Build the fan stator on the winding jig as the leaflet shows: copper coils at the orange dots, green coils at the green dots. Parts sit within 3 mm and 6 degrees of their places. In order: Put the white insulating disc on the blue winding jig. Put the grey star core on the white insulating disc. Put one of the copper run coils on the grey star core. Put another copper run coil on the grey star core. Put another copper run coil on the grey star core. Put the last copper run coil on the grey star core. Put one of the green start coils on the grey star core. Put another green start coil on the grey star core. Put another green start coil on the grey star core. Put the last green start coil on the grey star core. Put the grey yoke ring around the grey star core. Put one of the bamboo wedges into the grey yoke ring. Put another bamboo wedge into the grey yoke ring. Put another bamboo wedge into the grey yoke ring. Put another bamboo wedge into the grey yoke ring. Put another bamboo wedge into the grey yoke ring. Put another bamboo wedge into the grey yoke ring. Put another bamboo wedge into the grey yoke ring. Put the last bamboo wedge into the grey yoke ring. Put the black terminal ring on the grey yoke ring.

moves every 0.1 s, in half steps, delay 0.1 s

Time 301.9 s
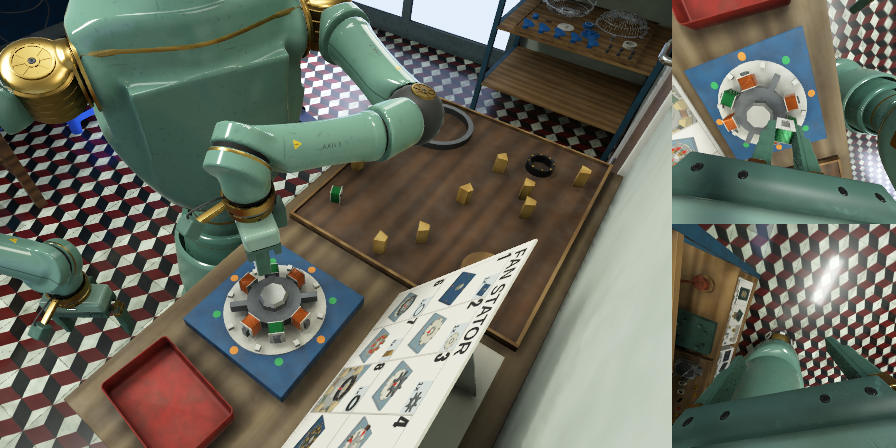C549 R385709361500600500400500502110e330607359 L472643354500600500465500594023e533602395

L428500456498524500500
L438500458498520500500
L454514469498516502500
L469530478496510502500
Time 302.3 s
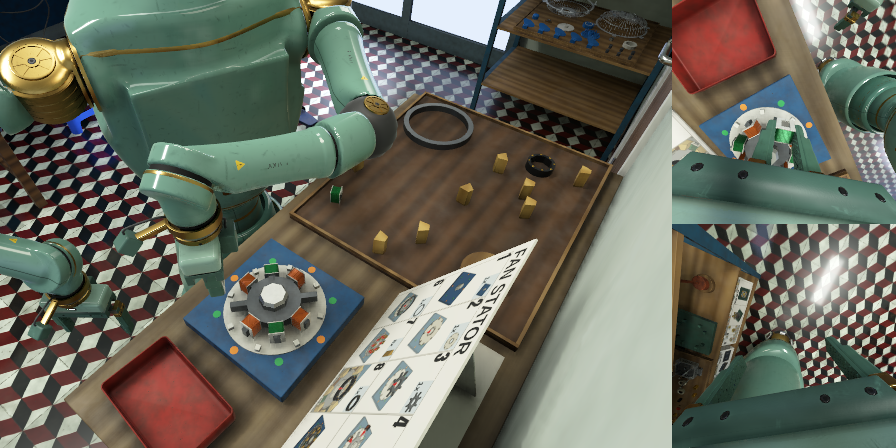C549 R385709361500600500400500502110e330607359 L457644344500600500483500599023e512604388

L487540487
L500538494498502500500
L508530498
L512520503
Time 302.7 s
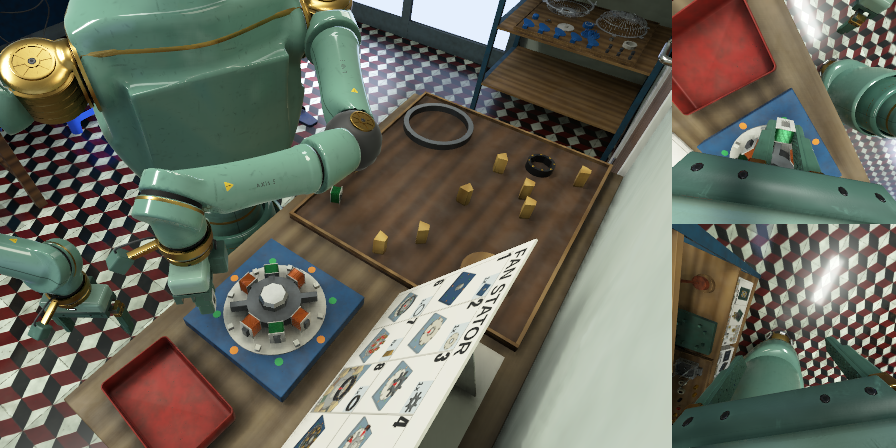C549 R385709361500600500400500502110e330607359 L455652342500600499486501599023e510610389

L512512505
L512506505e508514504
hold
L502500502
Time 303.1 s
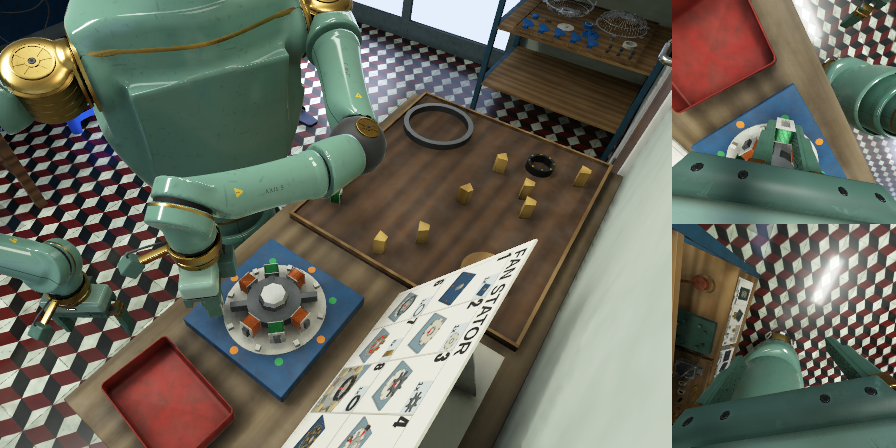C549 R385709361500600500400500502110e330607359 L457654343499600499486501599023e511612389

hold
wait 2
L502500500
L502504500
L502508502
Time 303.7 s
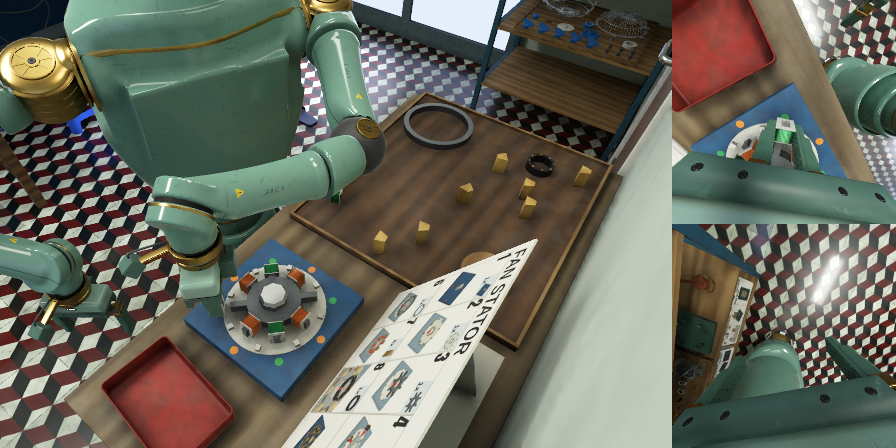C549 R385709361500600500400500502110e330607359 L457654343500600499486501599023e511613390

L504512500
L504510500
L504508500
L504506502
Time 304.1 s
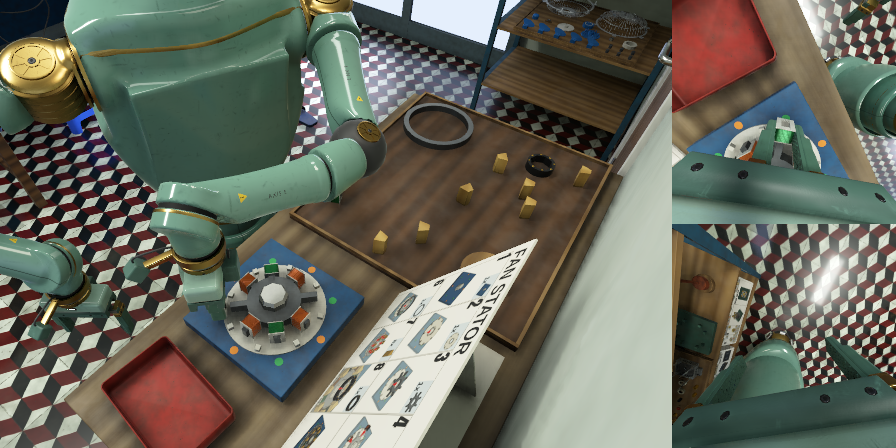C549 R385709361500600500400500502110e330607359 L458657343499600499485501599023e512615390

L504504502
L504504502
L504504502
hold
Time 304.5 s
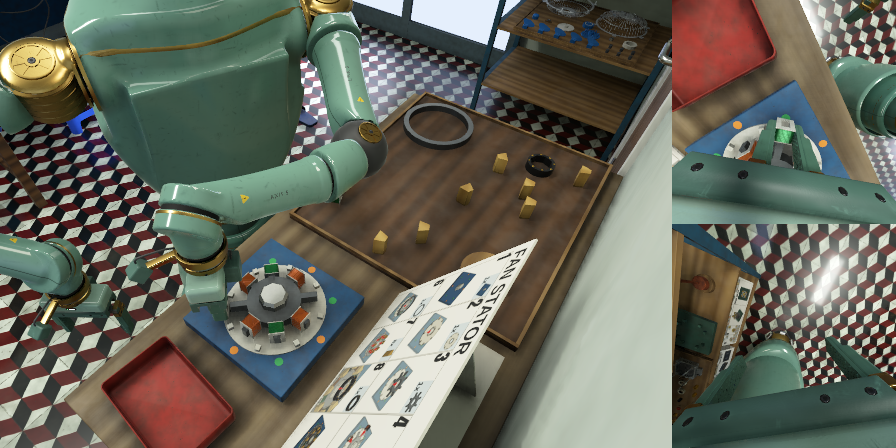C549 R385709361500600500400500502110e330607359 L459657343499600499486501599023e513615390

L504504500
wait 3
L504502500
hold
L504502498
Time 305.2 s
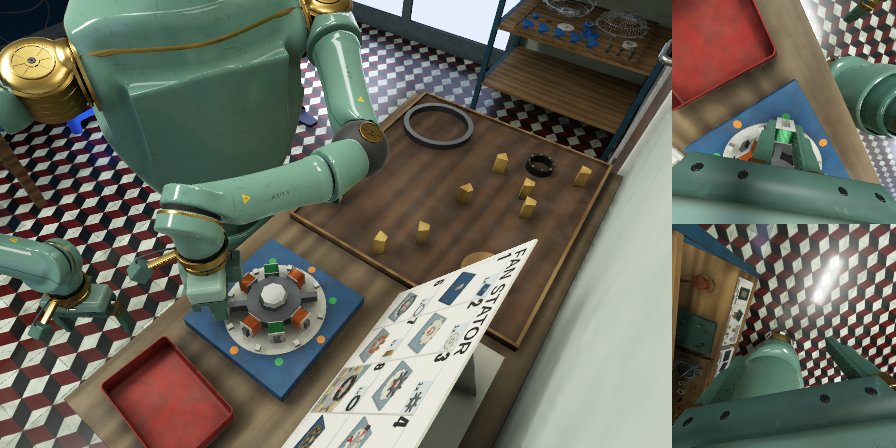C549 R385709361500600500400500502110e330607359 L459657343499600499485501599023e513615390

hold
L504502498
L504502500
L504502500
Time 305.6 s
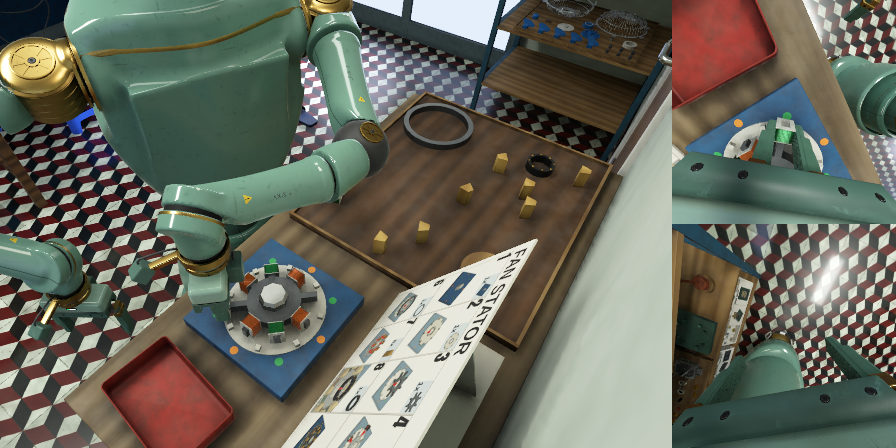C549 R385709361500600500400500502110e330607359 L460657343499600499485501599023e513615390

hold
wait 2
L502502502
L504502502
hold
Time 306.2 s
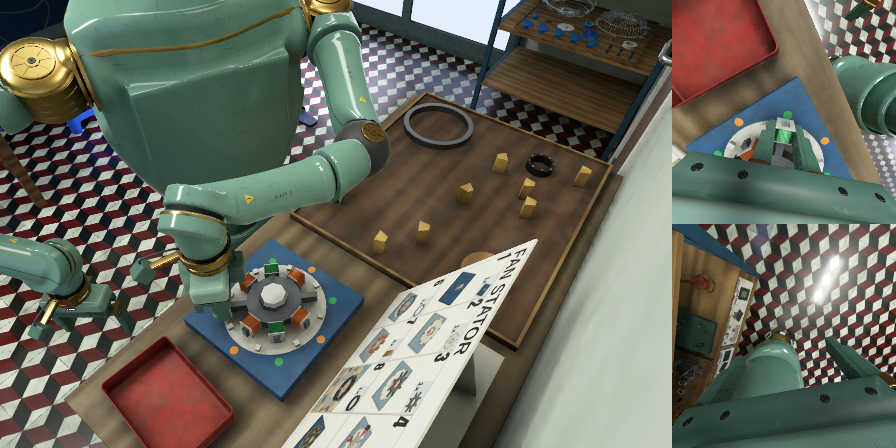C549 R385709361500600500400500502110e330607359 L460657343499600499486501599023e513615391

hold
L504502500
hold
L506502500
L506502500
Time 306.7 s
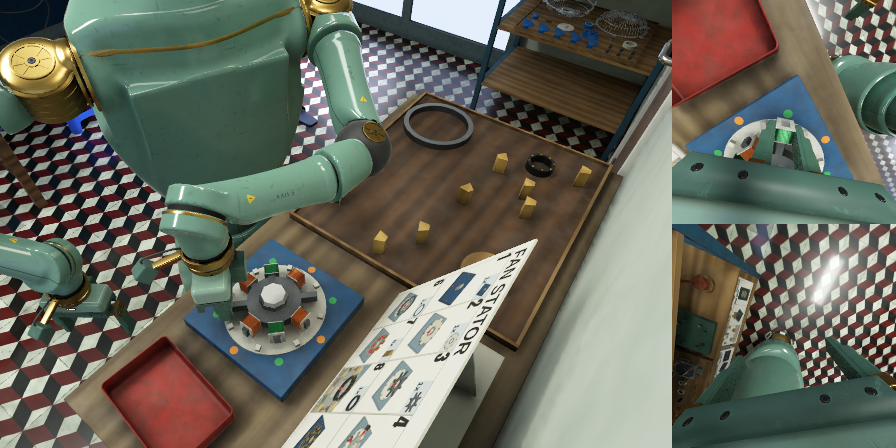C549 R385709361500600500400500502110e330607359 L460657343499600499486501599023e514615391

L506502500
L508502502
L510502503
L510502503
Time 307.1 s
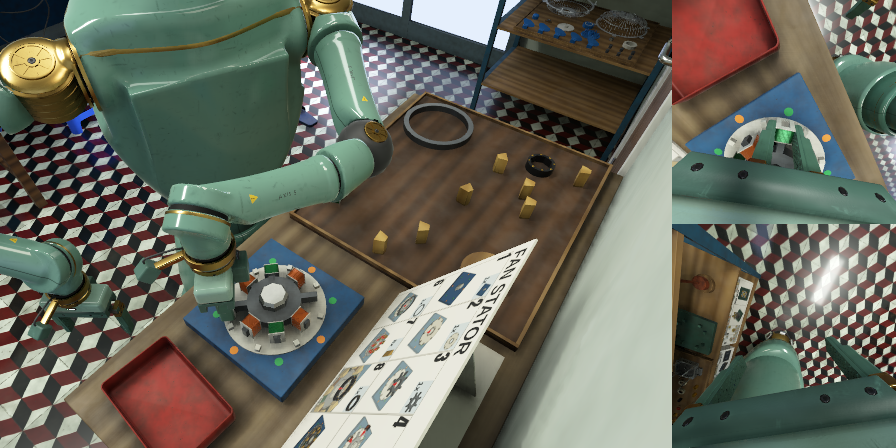C549 R385709361500600500400500502110e330607359 L461657343499600499486501599023e515615391

L510502503
L510502503
L512500501
L512500501
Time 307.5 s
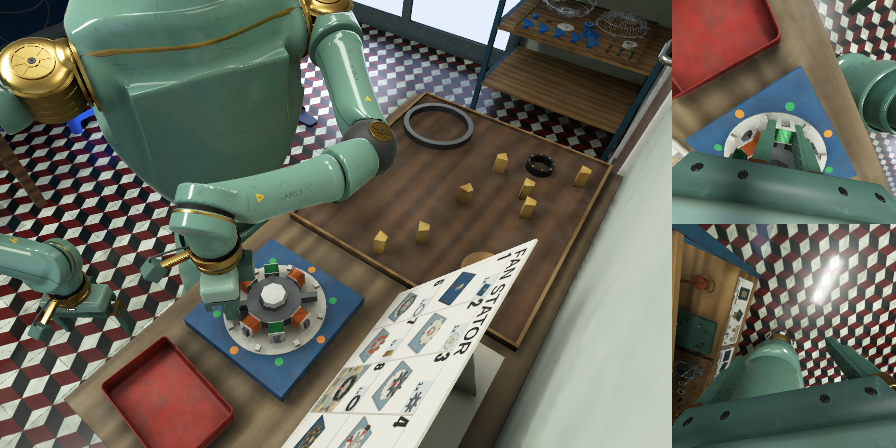C549 R385709361500600500400500502110e330607359 L464657344499600499486501599023e517615391

L510500503
L508502502
L506502502
hold
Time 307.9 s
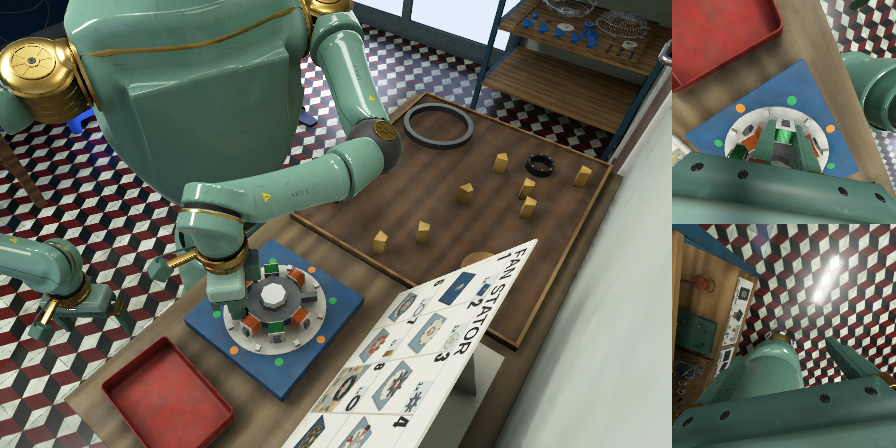C549 R385709361500600500400500502110e330607359 L465657344499600499485501599023e518615392

L504502502
hold
hold
hold
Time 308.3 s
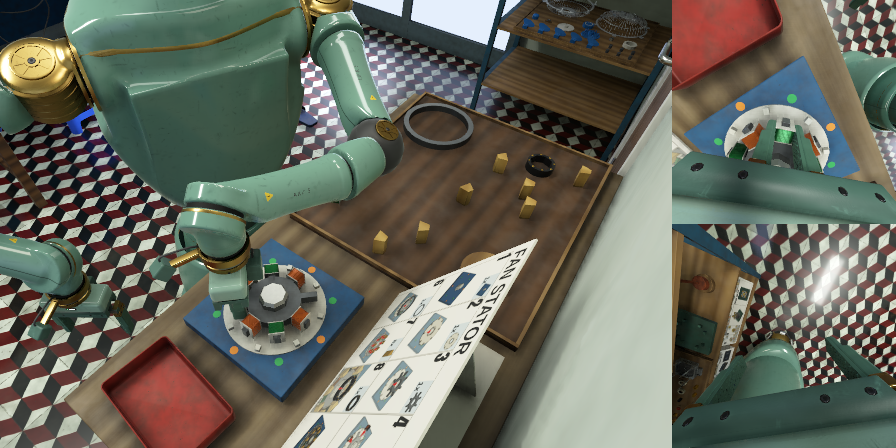C549 R385709361500600500400500502110e330607359 L466657344499600499485501599023e519615392

L502502500500500500515
L502502500500500500507
hold
hold
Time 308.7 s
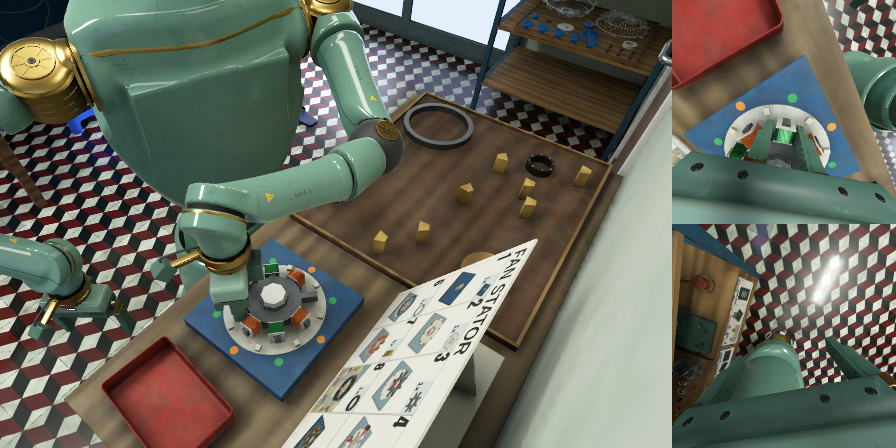C549 R385709361500600500400500502110e330607359 L466658344499600499485501599030e519616392

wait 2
L498498502
L498496502
L498492502
L500486500
L500480500
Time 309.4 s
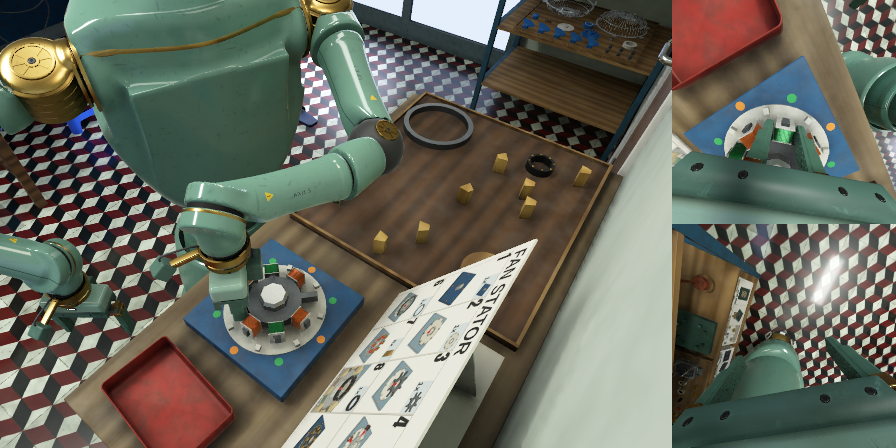C549 R385709361500600500400500502110e330607359 L466657344499600499486501599030e519615392

L498476500
L498474500
L500472498
L502472498
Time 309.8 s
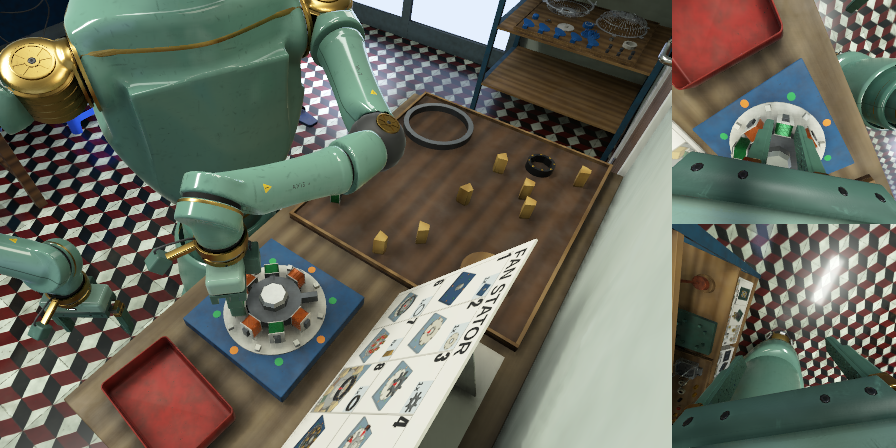C549 R385709361500600500400500502110e330607359 L466652344499600499485501599030e519611391

L502476500
L500482502
hold
hold
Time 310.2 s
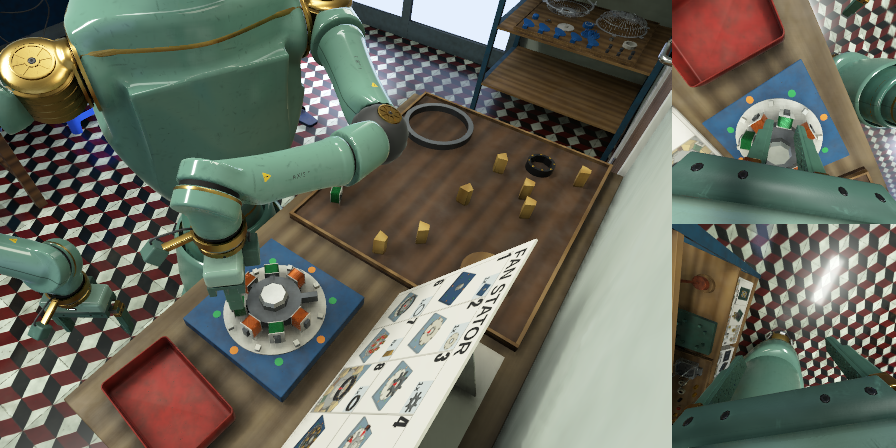C549 R385709361500600500400500502110e330607359 L466647344499600499485501599030e519607391

hold
L500500500
R500500500
Re506494494 L500502500e494502506
R500502502e512490493 Le489500511
Re515486491 Le487494515
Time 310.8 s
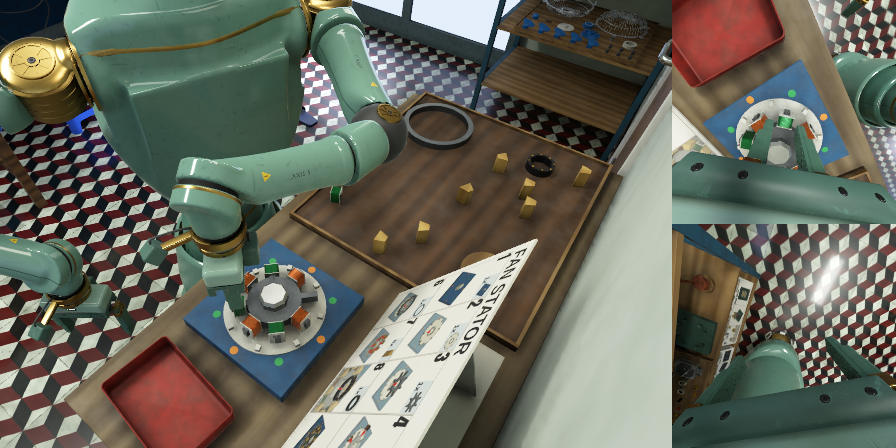C549 R385709361500600500400500502110e331606358 L466647343499600499485501599030e518607392

Re517484491 Le487492515
Re519482491 Le487490517
Re518482493 Le485488517
R500498500e518482495 Le485486517
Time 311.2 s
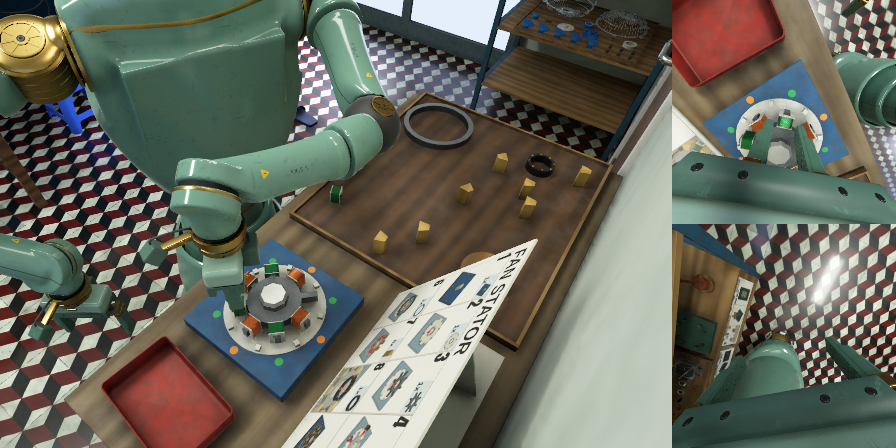C549 R385710361500600500400500502110e335602356 L466648343499600499485501599030e515605395

Re516482497 L500498502e487486517
Re516484497 Le487486515
R500498502e514486499 Le489486511
Re510490499 Le491488510
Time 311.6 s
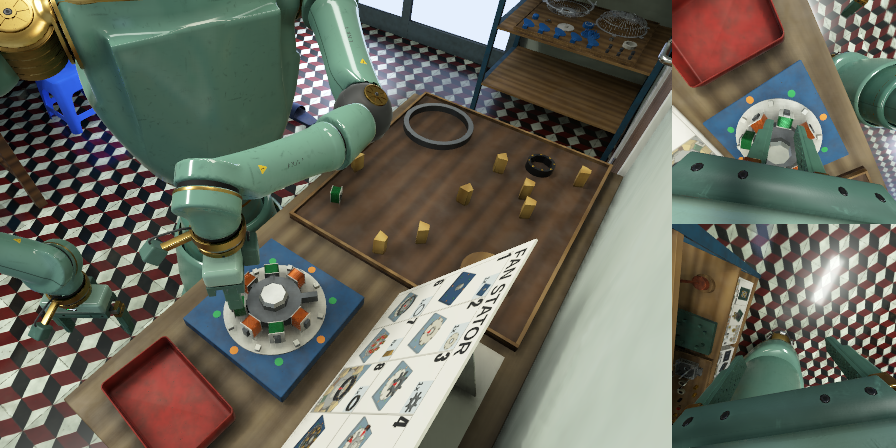C549 R385710361500600500400500502110e338600356 L466647343499600499486501599030e513603398

R500496500 L500496500
L500496502
hold
L500498500
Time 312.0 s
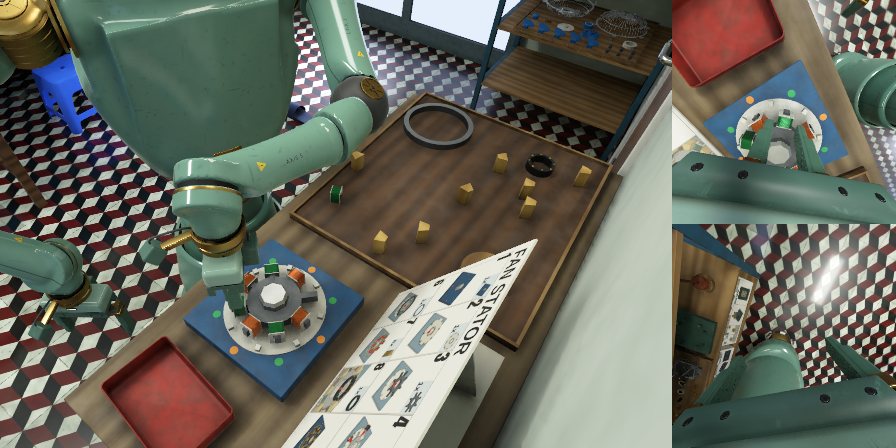C549 R385710361500600500400500502110e339598355 L466647343499600499485501599030e512601399

hold
hold
L505498510
L513496521500502500500
L520496533500506500500
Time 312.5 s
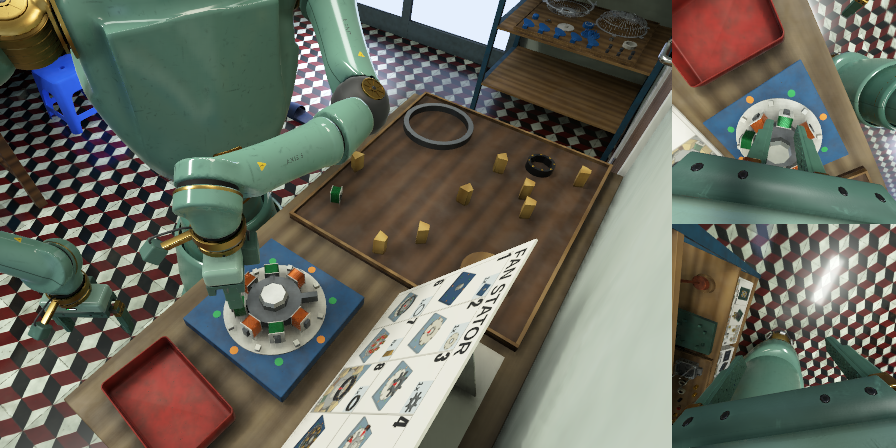C549 R385709361500600500400500502110e339598355 L466647344499600499486501599030e513601399

L524498543502508500505
L531498556502510498500
L540496566502512498503
L546496581502512500500
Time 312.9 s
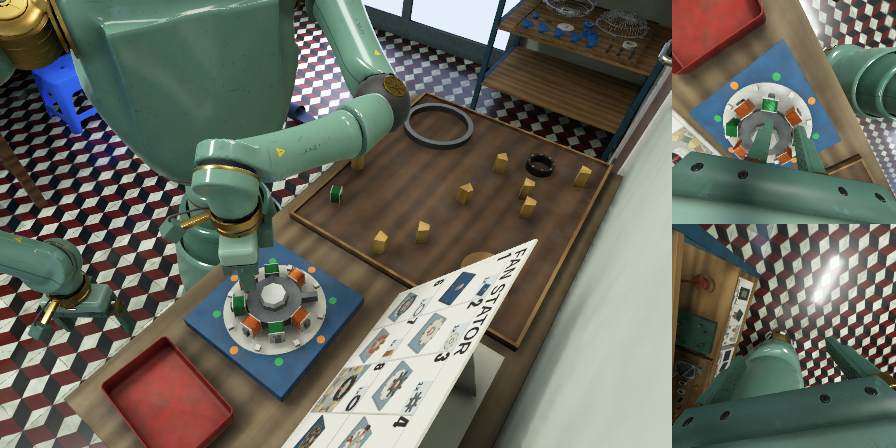C549 R385709361500600500400500502110e339598355 L471647353500600499491501600030e523602403

L549498591502514500504e575506550
L551498593502514500500e573506554
L553496591502516500500e571500558
L553496591504516498500e569498560
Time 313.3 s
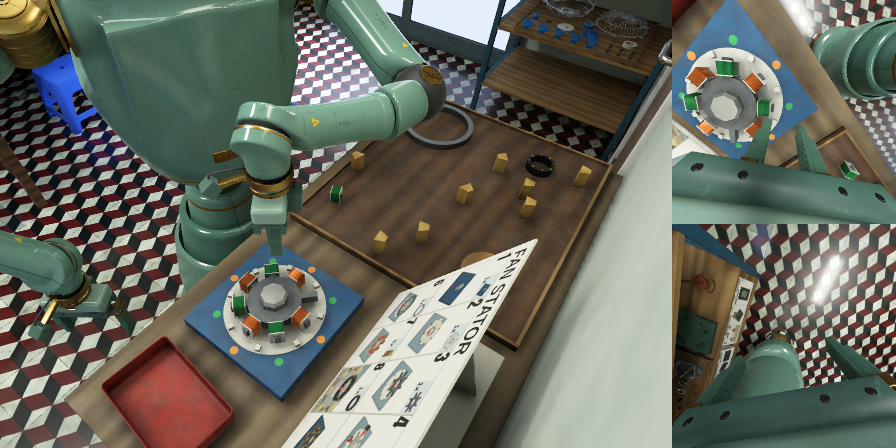C549 R385709361500600500400500502110e339598355 L481646370499600498501502600034e539603413

L555496591504516498500e564496566
L555494589504514498500e562494570
L553490587502514500503e558490573
L549490583502514500500e552490573
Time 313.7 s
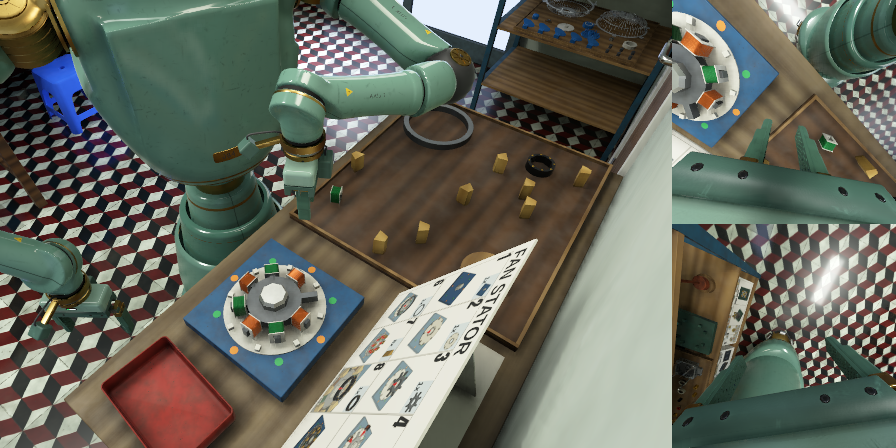C549 R385709361500600500400500502110e339598355 L492645389500600499512501599034e552603427

L544494577502514498504e542492570
L536498566504512498500e532496564
L531504556504510500500
L522518539502506500500
